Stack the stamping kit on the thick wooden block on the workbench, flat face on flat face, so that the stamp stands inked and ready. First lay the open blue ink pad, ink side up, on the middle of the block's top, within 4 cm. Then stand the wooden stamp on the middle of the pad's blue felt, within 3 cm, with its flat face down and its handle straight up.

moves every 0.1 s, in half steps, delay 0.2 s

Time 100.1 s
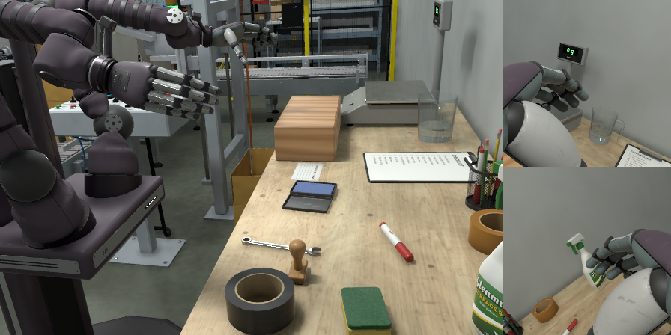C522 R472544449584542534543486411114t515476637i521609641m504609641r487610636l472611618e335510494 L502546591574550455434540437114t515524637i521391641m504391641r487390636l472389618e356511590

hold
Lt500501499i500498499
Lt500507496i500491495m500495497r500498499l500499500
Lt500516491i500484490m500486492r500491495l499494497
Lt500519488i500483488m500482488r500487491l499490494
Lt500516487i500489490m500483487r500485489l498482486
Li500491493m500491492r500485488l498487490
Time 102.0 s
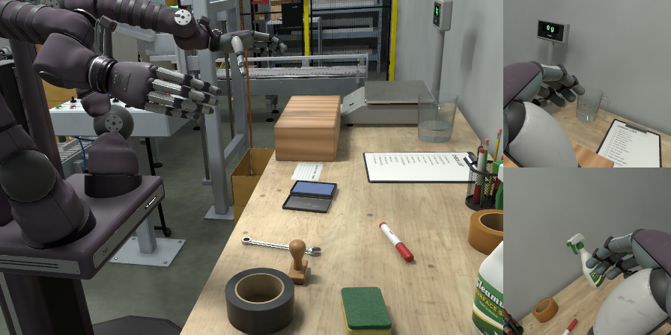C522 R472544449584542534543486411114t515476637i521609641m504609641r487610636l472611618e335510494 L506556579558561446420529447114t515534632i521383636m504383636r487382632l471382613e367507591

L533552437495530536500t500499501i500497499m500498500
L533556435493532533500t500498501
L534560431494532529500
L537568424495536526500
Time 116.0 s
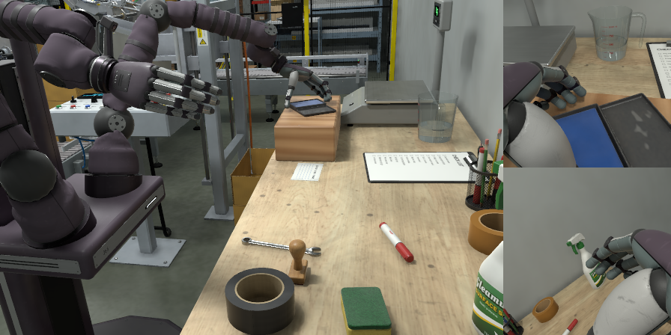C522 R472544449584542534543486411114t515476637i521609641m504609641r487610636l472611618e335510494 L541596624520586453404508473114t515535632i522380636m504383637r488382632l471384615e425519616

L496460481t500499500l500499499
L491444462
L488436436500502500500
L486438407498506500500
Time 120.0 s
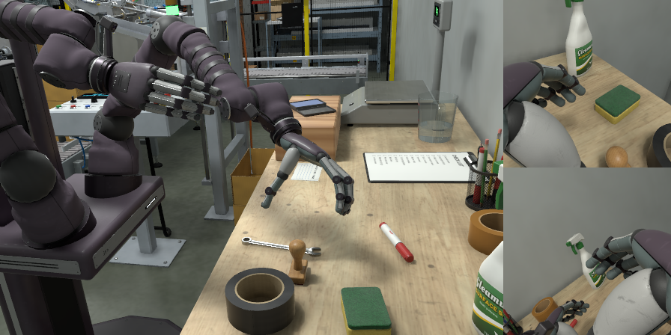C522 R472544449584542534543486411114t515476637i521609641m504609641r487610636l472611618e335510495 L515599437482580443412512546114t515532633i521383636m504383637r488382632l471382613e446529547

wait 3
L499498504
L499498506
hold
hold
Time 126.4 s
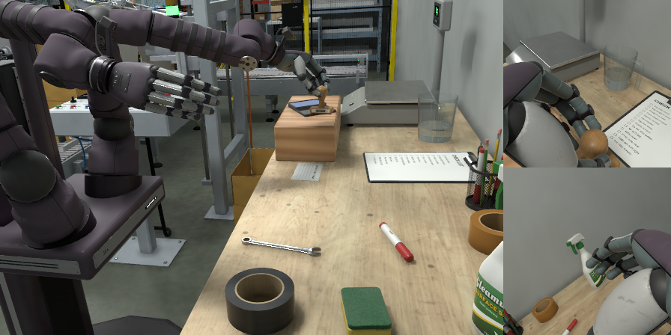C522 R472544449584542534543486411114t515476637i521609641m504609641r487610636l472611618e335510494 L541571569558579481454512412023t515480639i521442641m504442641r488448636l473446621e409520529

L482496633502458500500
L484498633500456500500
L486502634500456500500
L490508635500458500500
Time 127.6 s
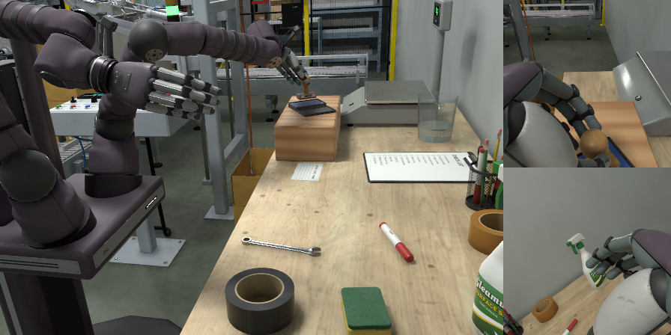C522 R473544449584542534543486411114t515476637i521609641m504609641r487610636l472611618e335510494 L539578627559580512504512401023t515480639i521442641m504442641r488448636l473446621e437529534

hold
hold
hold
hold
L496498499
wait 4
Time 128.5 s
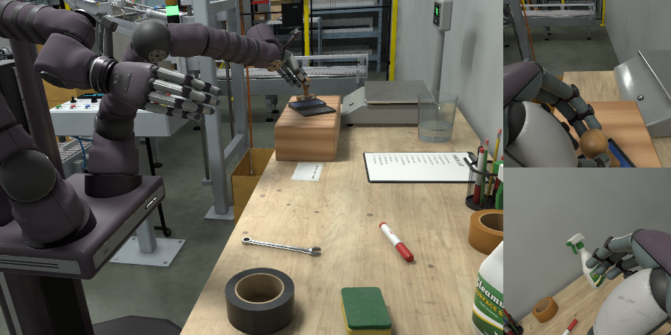C522 R473544449584542534543486411114t515476637i521609641m504609641r487610636l472611618e335510494 L539579627559579512504512401023t515480639i521442641m504442641r488448636l473446621e437529534

L498502500
L498508500
L498512500
L498512502
L498512502
L498512502
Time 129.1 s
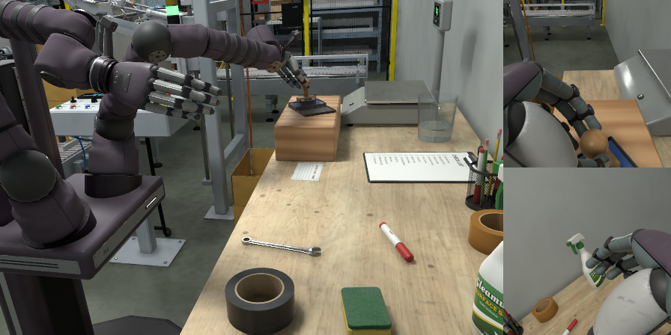C522 R473544449584542534543486411114t515476637i521609641m504609641r487610636l472611618e335510494 L539580627559580512504512401023t515480639i521442641m504442641r488448636l473446621e437530534

L498514500
L498498502
L498496502
hold
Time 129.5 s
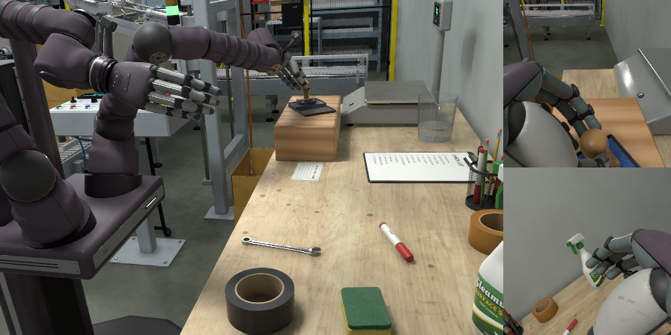C522 R472544449584542534543486411114t515476637i521609641m504609641r487610636l472611618e335510494 L539582627560579512504512401023t515480639i521442641m504442641r488448636l473446621e438531533

hold
hold
hold
Lt501491499i500507498m500504499
Lt500498500i500501500m500501500
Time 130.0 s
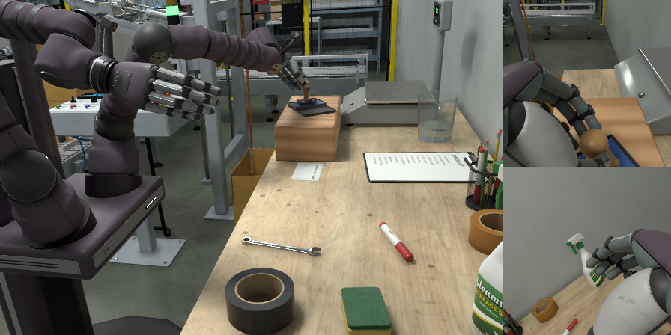C522 R473544449584542534543486411114t515476637i521609641m504609641r487610636l472611618e335510494 L539581627559580512504512401023t515480639i521442641m504442641r488448636l473446621e438530534

Lt500502500i500498500m500498500r500498500l500498500
Lt500503500i499496500m500496500r500496500l500496500
Lt500507499i500490499m500489499r500489500l500488500
Lt500518500i500479499m500479499r500475500l500474500
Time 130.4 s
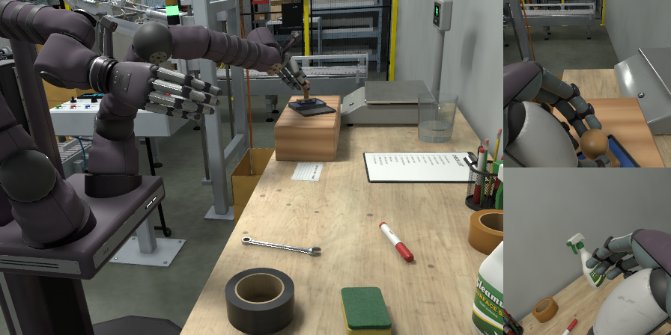C522 R473544449584542534543486411114t515476637i521609641m504609641r487610636l472611618e335510494 L539581627559580512504512401028t515483639i521440641m504440641r488446636l473444621e438530534

Lt500522500i500476500m500482500r500471500l500475500
Lt500513500m500484500
Lr500490500l500489499
Lt500499500i500499500r500496500
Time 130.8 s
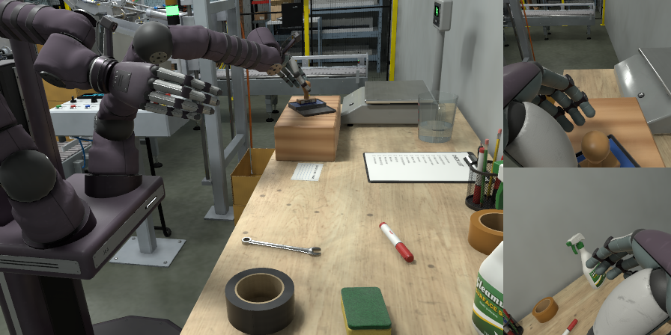C522 R473544449584542534543486411114t515476637i521609641m504609641r487610636l472611618e335510494 L539581627559580512504512401075t515504639i521413641m504415641r488415636l473415621e438530534

L496494499
L490482498l500499500
L480464496
L467444493
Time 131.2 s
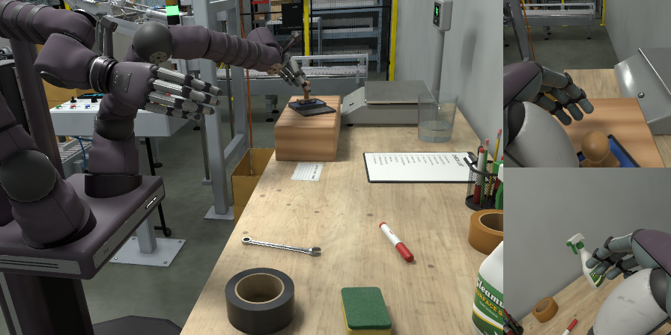C522 R473544449584542534543486411114t515476637i521609641m504609641r487610636l472611618e335510494 L538580627559580512504512401075t515503639i521413641m504413641r488412636l473409621e437530534

L451428490
L433418487
L423416485
L421424487
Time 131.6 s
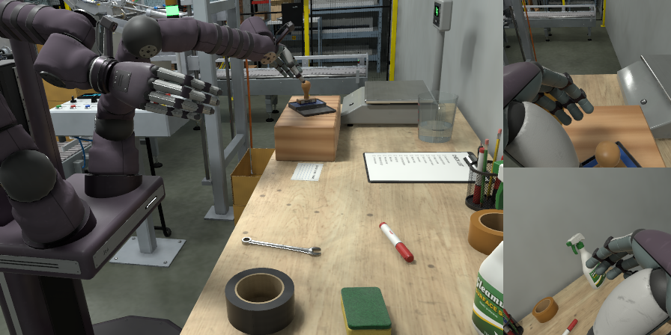C522 R472544449584542534543486411114t515476637i521609641m504609641r487610636l472611618e335510494 L530568625560579512504512401075t515503639i521413641m504413641r488412636l473409621e429525533

L429436488500498500500
L443454491
L461468492
L478484496
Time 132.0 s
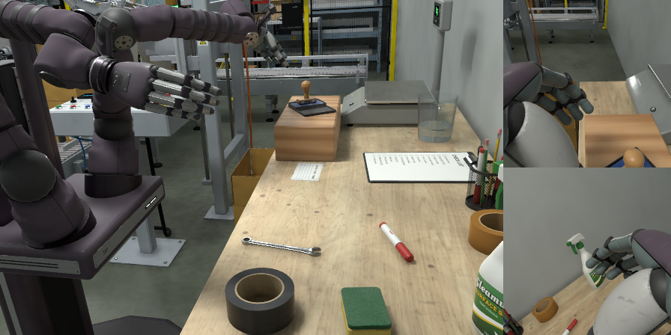C522 R472544449584542534543486411114t515476637i521609641m504609641r487610636l472611618e335510494 L519558623560579513505512401075t515503639i521413641m504413641r488412636l473409621e416520531

hold
hold
hold
hold
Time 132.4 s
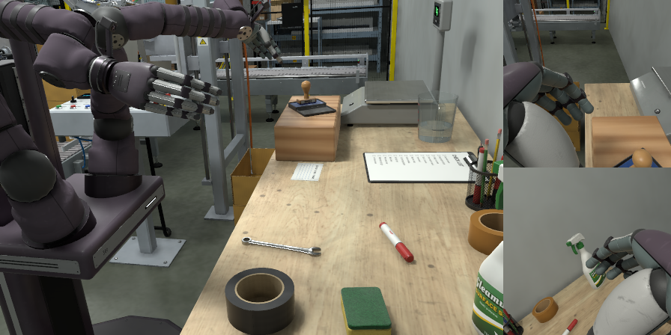C522 R472544449584542534543486411114t515476637i521609641m504609641r487610636l472611618e335510494 L517556623560579513505512401075t515503639i521413641m504413641r488412636l473409621e414520530

hold
hold
hold
hold
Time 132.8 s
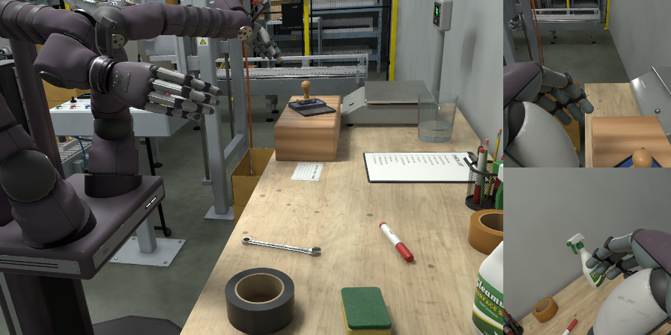C522 R472544449584542534543486411114t515476637i521609641m504609641r487610636l472611618e335510494 L517556623559579513505512401075t515503639i521413641m504413641r488412636l473409621e414520530

hold
hold
hold
hold
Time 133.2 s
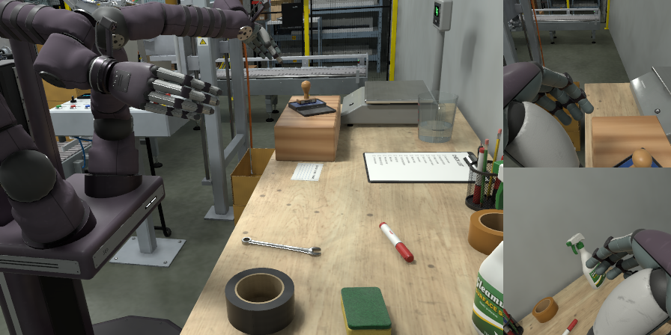C522 R472544449584542534543486411114t515476637i521609641m504609641r487610636l472611618e335510494 L517556623560579513505512401075t515503639i521413641m504413641r488412636l473409621e414520530

done
